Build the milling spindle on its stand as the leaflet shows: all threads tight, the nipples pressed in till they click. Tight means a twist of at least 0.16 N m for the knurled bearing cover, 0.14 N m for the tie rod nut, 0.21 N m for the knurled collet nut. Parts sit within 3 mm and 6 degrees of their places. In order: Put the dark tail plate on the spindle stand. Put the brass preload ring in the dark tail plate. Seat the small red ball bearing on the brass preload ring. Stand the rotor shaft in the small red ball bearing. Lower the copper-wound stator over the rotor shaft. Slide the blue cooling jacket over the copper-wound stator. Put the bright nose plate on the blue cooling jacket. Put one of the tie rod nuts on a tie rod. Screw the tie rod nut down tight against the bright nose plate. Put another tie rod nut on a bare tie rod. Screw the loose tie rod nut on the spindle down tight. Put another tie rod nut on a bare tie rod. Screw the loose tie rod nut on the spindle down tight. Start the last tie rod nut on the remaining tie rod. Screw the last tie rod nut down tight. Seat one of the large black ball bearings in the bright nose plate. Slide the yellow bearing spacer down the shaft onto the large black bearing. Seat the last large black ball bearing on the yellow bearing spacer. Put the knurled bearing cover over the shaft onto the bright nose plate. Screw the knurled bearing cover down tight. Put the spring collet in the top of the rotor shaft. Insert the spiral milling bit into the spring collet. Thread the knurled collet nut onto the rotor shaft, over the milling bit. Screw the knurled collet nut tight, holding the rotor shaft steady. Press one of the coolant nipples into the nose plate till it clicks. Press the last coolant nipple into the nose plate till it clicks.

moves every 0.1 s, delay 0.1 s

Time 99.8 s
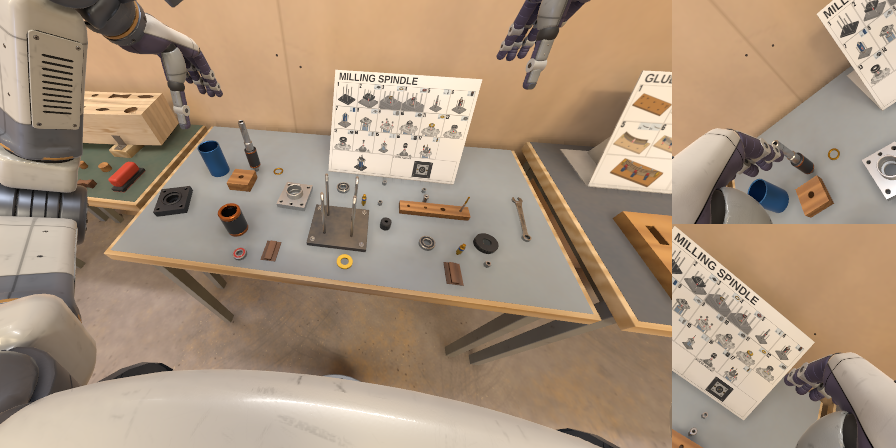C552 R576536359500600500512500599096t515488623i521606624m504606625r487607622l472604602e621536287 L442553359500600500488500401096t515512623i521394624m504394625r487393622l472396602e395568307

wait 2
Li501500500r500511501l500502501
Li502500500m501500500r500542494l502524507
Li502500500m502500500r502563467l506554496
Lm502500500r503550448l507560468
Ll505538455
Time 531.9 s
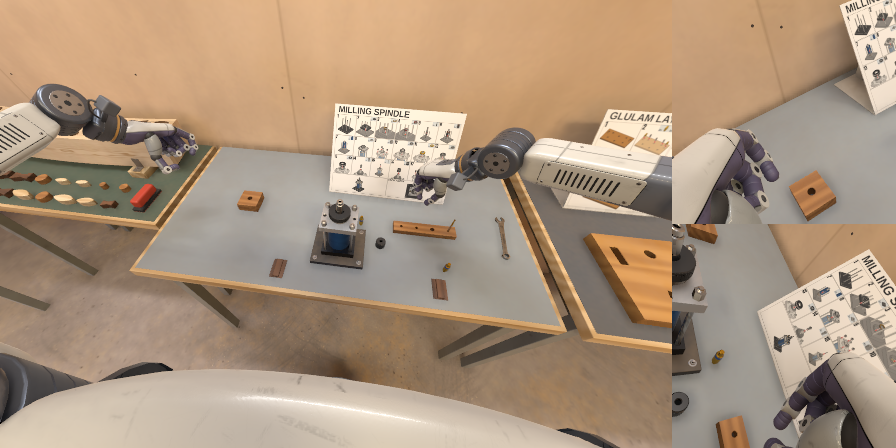C552 R564615361501600500437500578001t515534623i516559624m506543573r490540565l479539559e629547280 L408598374537592488471500404030t516484607i516422608m506457574r490460566l478461559e371553276

R540522506500483500500t500495502i499505502
R539523506500483500500e500520498
R537524505500482500500e496520503
R534525505500483500500e492520509
R530526504500485500500
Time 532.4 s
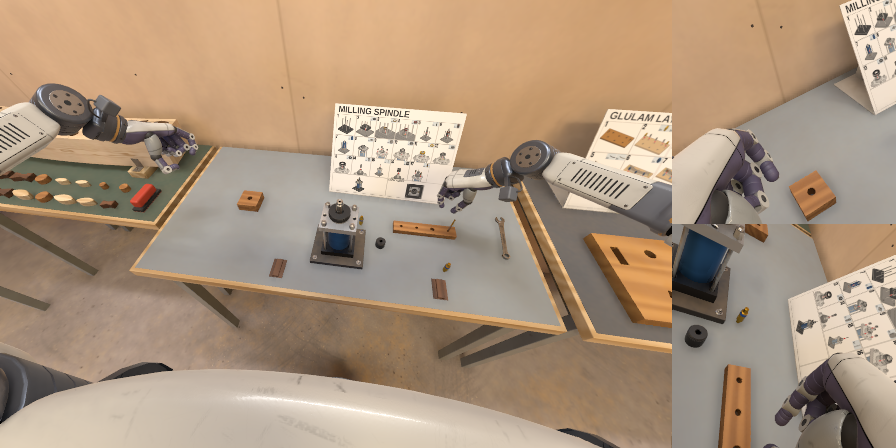C552 R584627364500600500416500554008t515530625i515563625m506544574r490540566l478539560e630558278 L408597374537592488471500404030t516484607i516422608m506457574r490460566l478461559e371553276

R521521504500488500500
R513515502500492499500
R506508501500495499500
hold
hold
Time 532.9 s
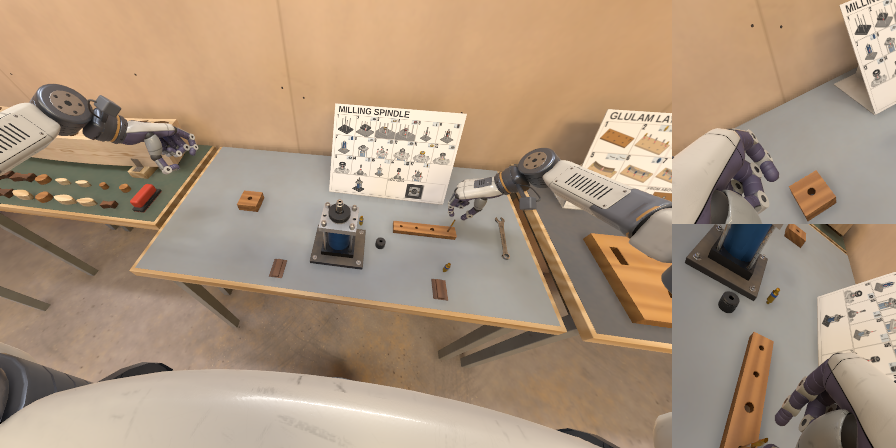C552 R595637365500600500407500538008t515530625i515563625m506544574r490540566l478539560e626566282 L408598374537592488471500404030t516484607i516422608m506457574r490460566l478461559e371553276

hold
R500505501
R500511501
R500518501
R500521501
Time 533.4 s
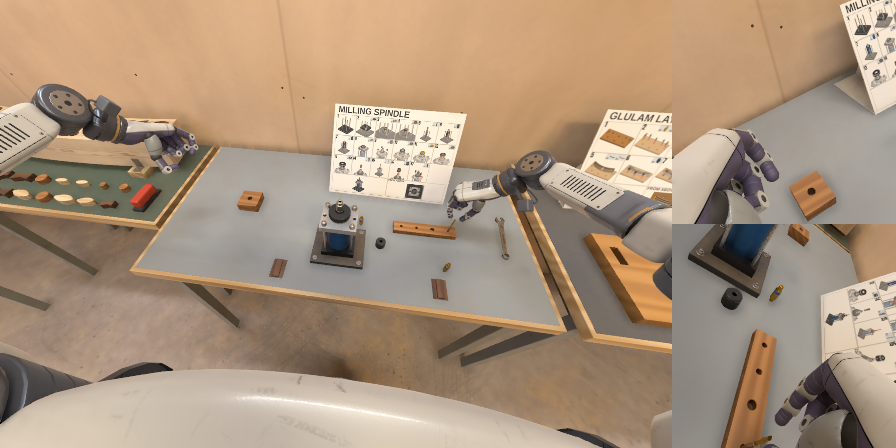C552 R595640366500600500407500537008t515530625i515563625m506544574r490540566l478539560e625567283 L408598374537592488471500404030t516484607i516422608m506457574r490460566l478461559e371553276

R500521501
R500517501
R501511500
R500507500
hold
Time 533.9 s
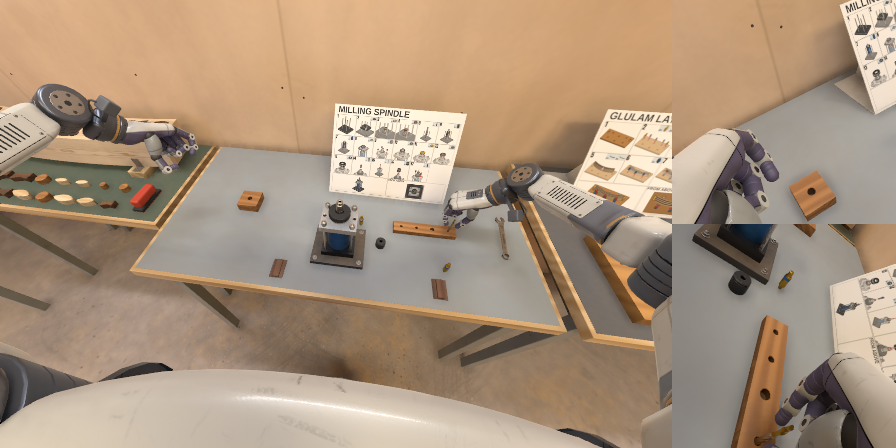C552 R595648366500600500407500537008t515530625i515563625m506544574r490540566l478539560e622572284 L408598374537592488471500404030t516484607i516422608m506457574r490460566l478461559e371553276

hold
hold
Rt500506500i501495500
hold
Rt500506500i501495500
Rt499506500i500495500
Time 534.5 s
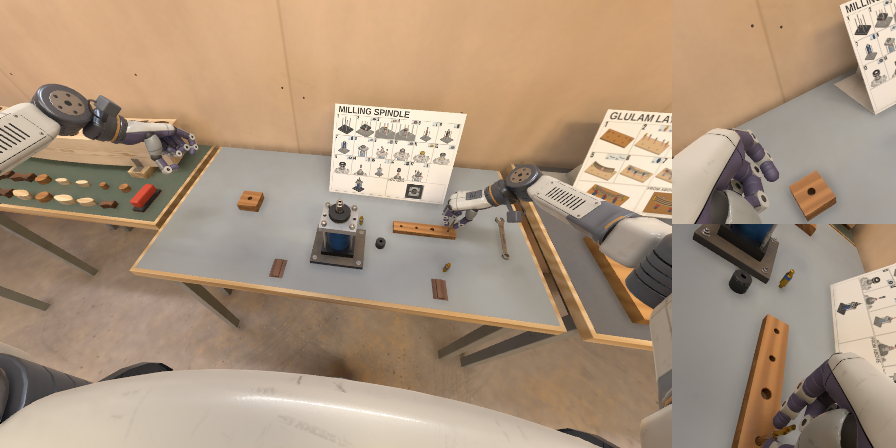C552 R595649366500600500407500537001t515535625i516559626m506544574r490540566l478539560e622573284 L408598374537592488471500404030t516484607i516422608m506457574r490460566l478461559e371553276

Rt500505500i500495500
Rt500506500i500494500
Rt501504499i501496499
Rt501508497i502492497m500500498r500500498l501500498
Rt501509496i502491496m500500497r500500497
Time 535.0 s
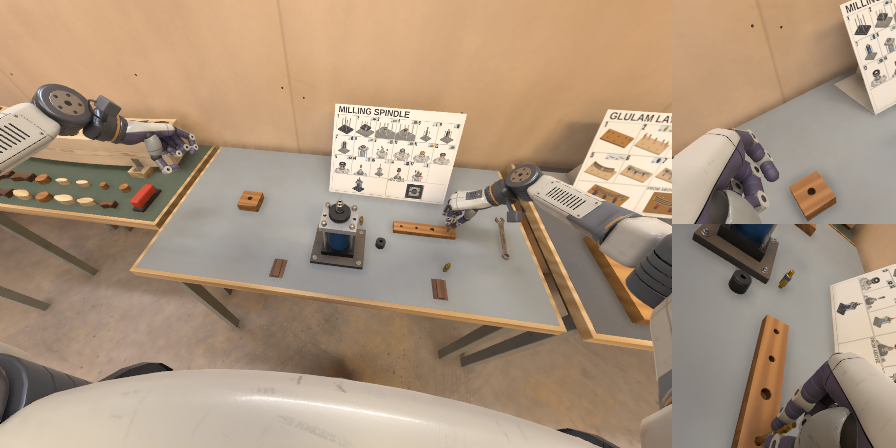C552 R595649366500600500407500537000t515538625i516556626m506543574r490540566l478539560e622573284 L408598374537592488471500404030t516484607i516422608m506457574r490460566l478461559e371553276

Rt500511496i501490496m500500497l501500497
Rt501511497i501489497m500500497r500500497l501500497
Rm500500497r500500497
Rm500500497r500500497l500500498
Ri502489496m500500497r500500497l500500498
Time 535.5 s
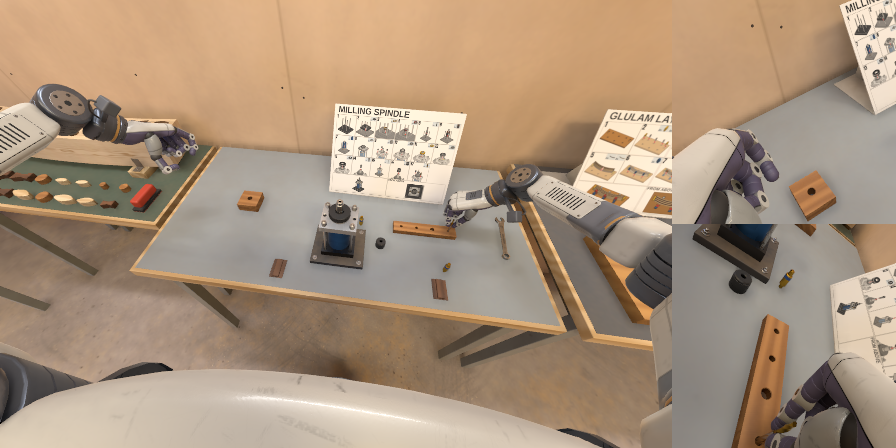C552 R595649366500600500407500537000t515539625i516555626m506544569r491540561l480539555e622573284 L408598374537592488471500404030t516484607i516422608m506457574r490460566l478461559e371553276

hold
R500498500m500500497r499501497l500501498
R500496500
R500493500m500500497l500501498e502493501
R500490500
R500485500m500501498r500501499l500501499
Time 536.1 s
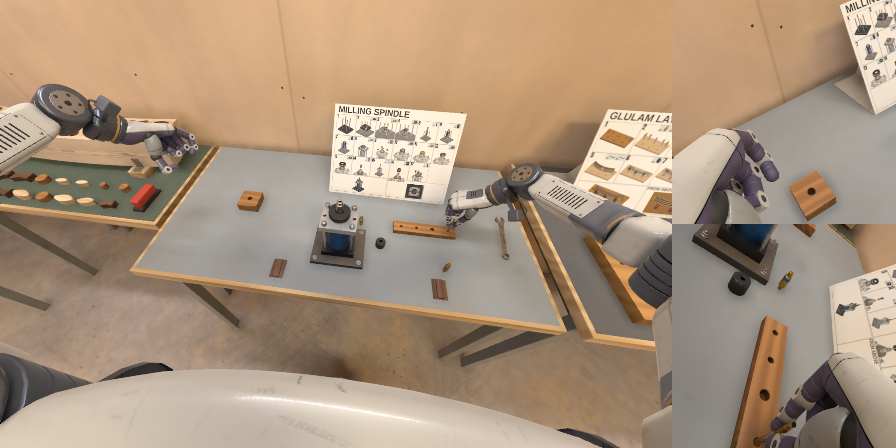C552 R595647366500600500407500537000t515539625i516555626m506544565r490541557l479540552e623571284 L408598374537592488471500404030t516484607i516422608m506457574r490460566l478461559e371553276

R500483500
R500481500
R501483500r500502499
R500486500
R500491500
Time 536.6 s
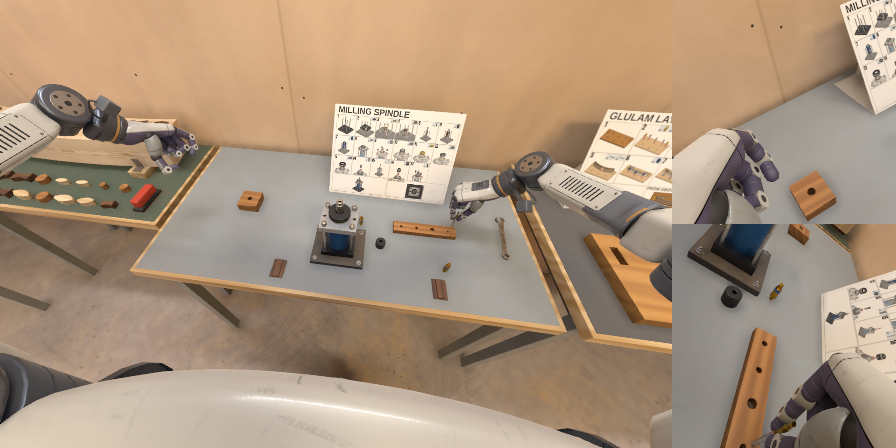C552 R595639366500600500407500537000t515539625i516555626m506545563r490542556l478541551e625567283 L408598374537592488471500404030t516484607i516422608m506457574r490460566l478461559e371553276

R500496500
hold
hold
hold
R495494499500503500500
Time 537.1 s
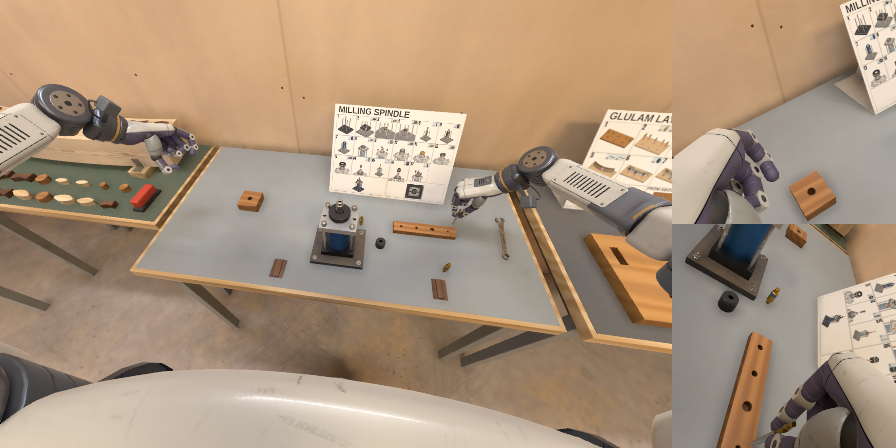C552 R595636366500600500407500537000t515539625i516555626m506545563r490543556l478541551e626566283 L408598374537592488471500404030t516484607i516422608m506457574r490460566l478461559e371553276

R489487498500507500500
R481478497500511500500e511482489
R472473496501515501500e512478488
R464471495501517501500e510476490
R459472493500518501500
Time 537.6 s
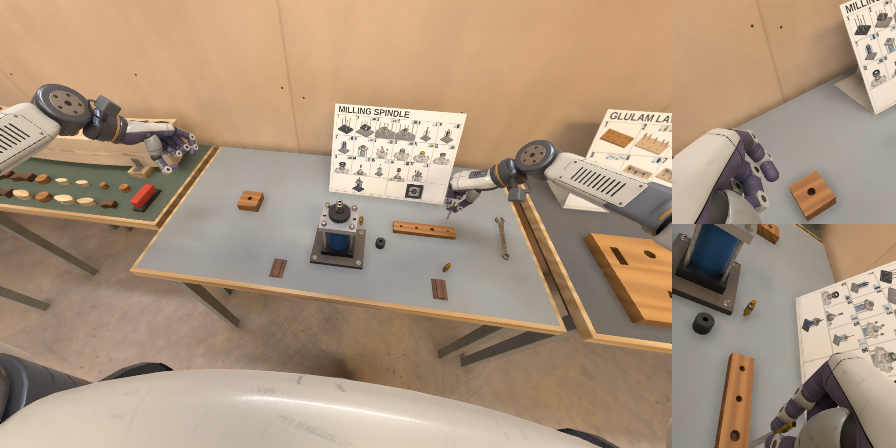C552 R585627365500600501416499554000t515539625i516555626m506545563r490543556l478541551e629560279 L408598374537592488471500404030t516484607i516422608m506457574r490460566l478461559e371553276

R456473493500519501500
R455474494500519501500
R455475493500519501500
R455476493500519501500
R454477493501520501500
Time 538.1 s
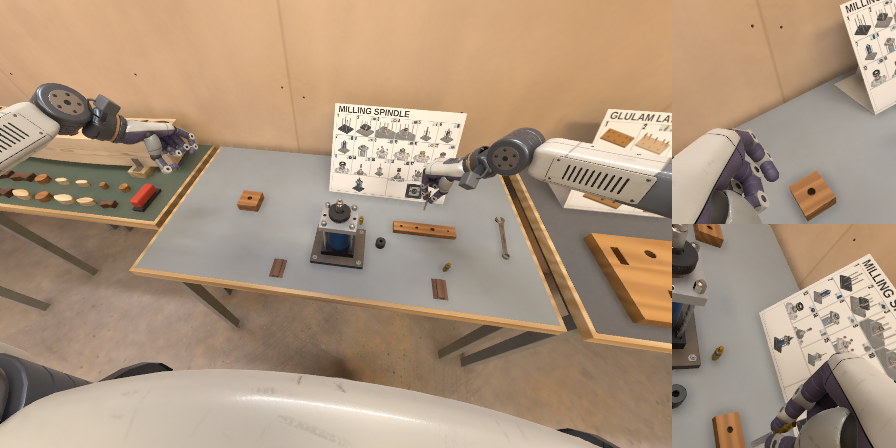C552 R562613361499600501438498578000t515539625i516555626m506545563r490543556l478541551e630546279 L408597374537592488471500404030t516484607i516422608m506457574r490460566l478461559e371553276

R455479494501520501500t503511496e480478520
R454479494501519501500e478482522
R453479493500519500500e472486526
R452480493500520500500e468488528
R452481494500520500500e462486529
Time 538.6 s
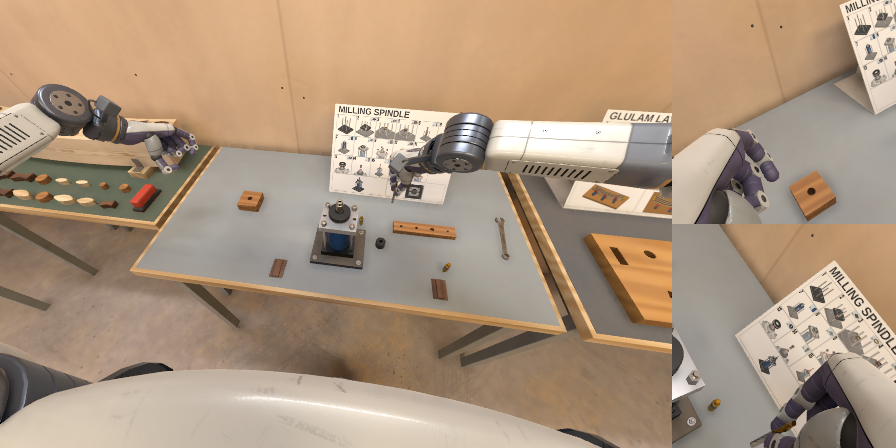C552 R538602357499600503468497595000t516539625i516555626m506545563r490543556l478541551e619536290 L408598374537592488471500404030t516484607i516422608m506457574r490460566l478461559e371553276

R451482493501519501500e455485529
R452485493501519500500e453487527
R455489493501518500500e449490525
R459495494500516500500e451494521
R468500495500513500500e460497515
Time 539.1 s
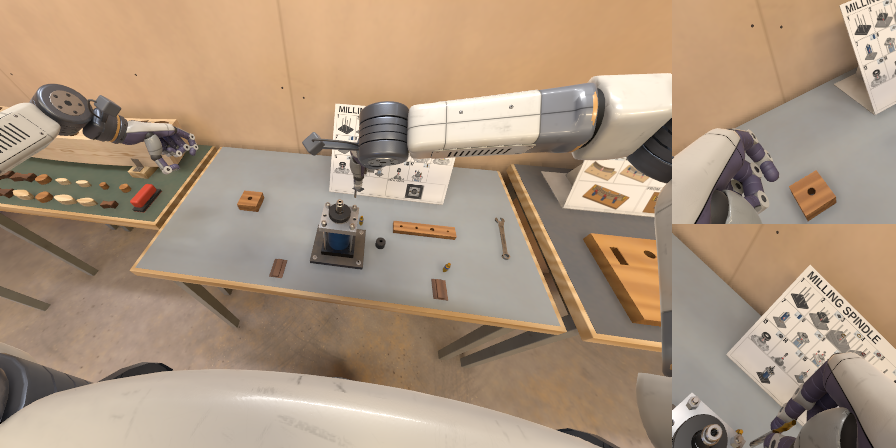C552 R514594353500600505501495600000t516539625i516555626m506545563r490543556l478541551e596530304 L408598374537592488471500404030t516484607i516422608m506457574r490460566l478461559e371553276

R479503497500509500500t500510497i501490497e472498509
R490502498t500509497i501491497r500500501e486499504
Rt500506498i501494498m500500502r500499502l501500501e496500501
R501500500500500500500m500499503r500499503l501499502
Rm500499504
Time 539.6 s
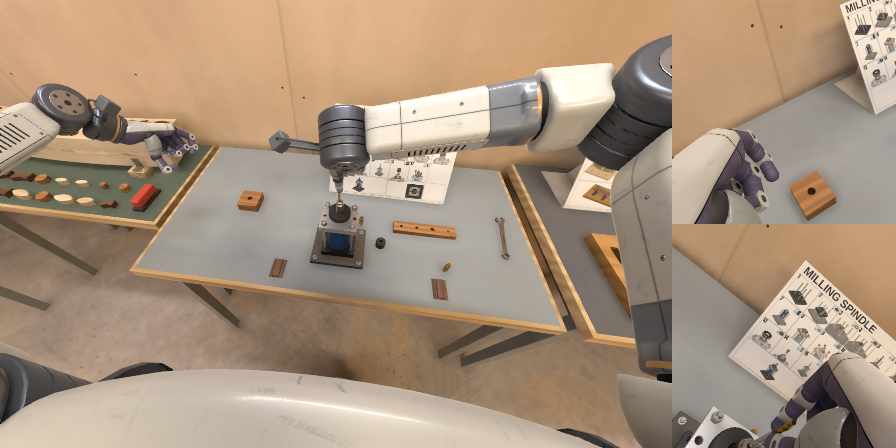C552 R506595352500600505512495599000t515539625i516555626m506545564r490542557l479541552e583529308 L408597374537592488471500404030t516484607i516422608m506457574r490460566l478461559e371553276

Ri501493498r500499502l500499502
R500502499502500500500
R501504499503500500500
R502505499503500500500
R502505500
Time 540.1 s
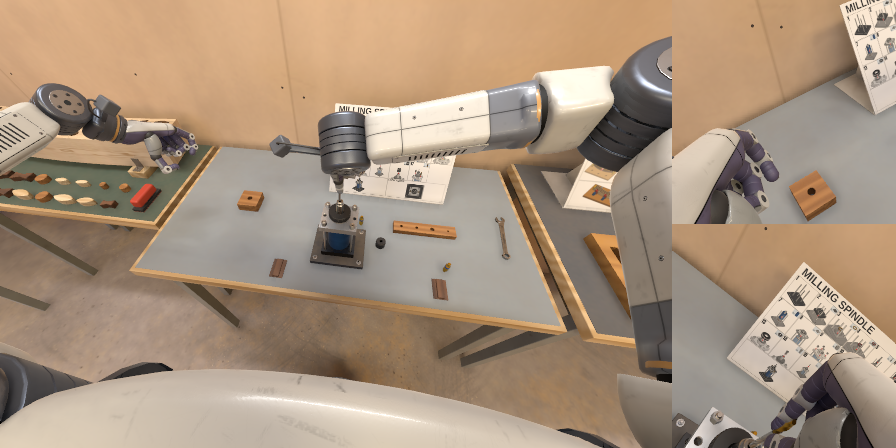C552 R506596352500600508512492599000t515539625i516555626m506544567r490541560l478540554e583529309 L408597374537592488471500404030t516484607i516422608m506457574r490460566l478461559e371553276

R501506499
R500507500
R499508500
R499509500
R500510500
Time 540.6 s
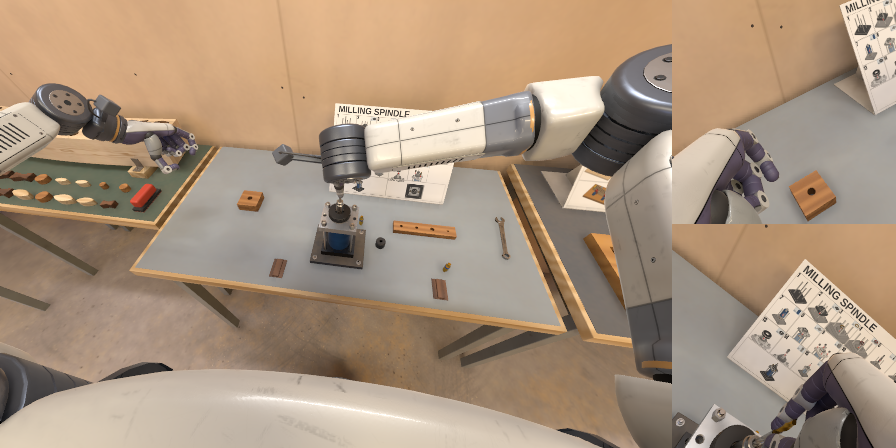C552 R507599352500600509512491599000t515539625i516555626m506544567r490541560l478540554e583531309 L408597374537592488471500404030t516484607i516422608m506457574r490460566l478461559e371553276

R501510500
R500509500
R500508499
hold
R500501500
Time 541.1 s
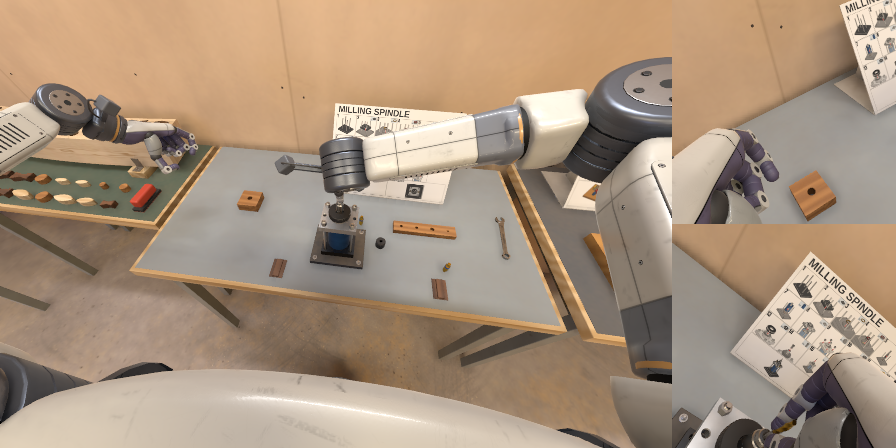C552 R507604352500600509512491599000t515539625i516555626m506544567r490541560l478540554e583534310 L408597374537592488471500404030t516484607i516422608m506457574r490460566l478461559e371553276

hold
hold
R500500500t500505499i501495498m500500501r500500501
Rt500502500i500498500m500500501r500500501
Rt500499500i500501500m500500499r500500499
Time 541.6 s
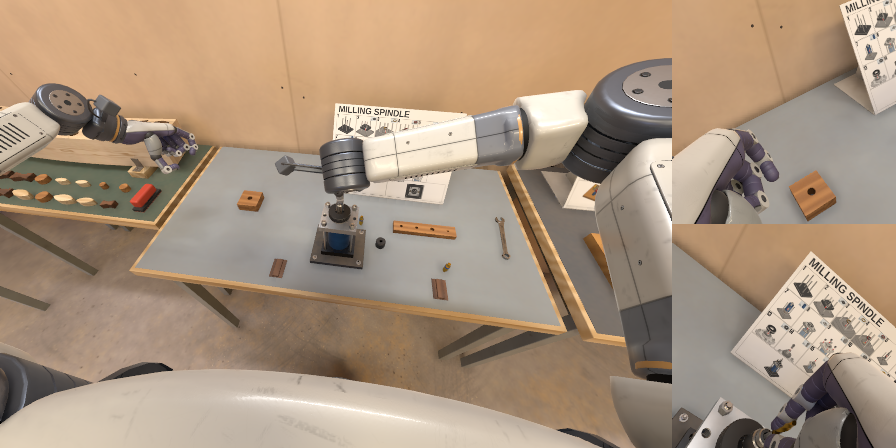C552 R507604352500600509512491599000t515538625i516555626m506544568r490541560l478540554e583534310 L408597374537592488471500404030t516484607i516422608m506457574r490460566l478461559e371553276

Rt500497500i500503500m500500499r500500499
Rt500495499i499507500
Rt500492499i498514500m500500503r500500502l500500502
Rt500494499i498513499m500500505r500498503l501499503
Rt500497500i500506499m500500502r500498503
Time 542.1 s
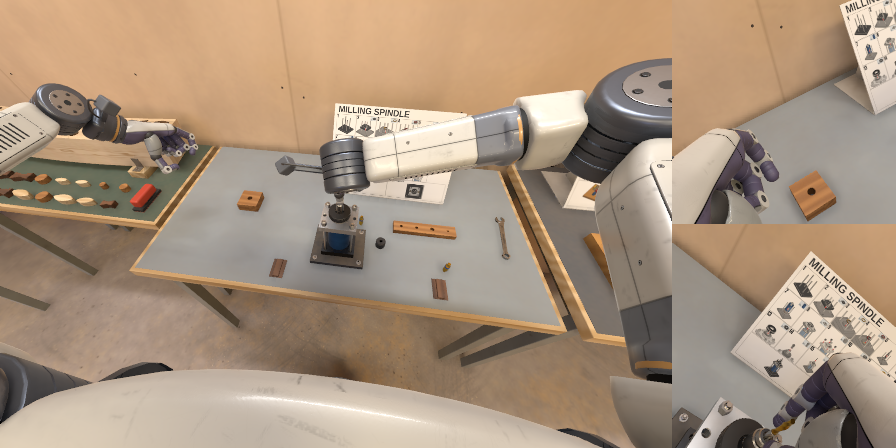C552 R507604352500600509512491599006t515532624i515563627m506544569r490541561l478540555e583534310 L408597374537592488471500404030t516484607i516422608m506457574r490460566l478461559e371553276

Ri500498499m500500502r500499503l501499502
Rm500500502l500500502
Rt500501500i500497499m500500503r500500502
Rr500500502
Rm500500502l500500501
Rr500501501
hold
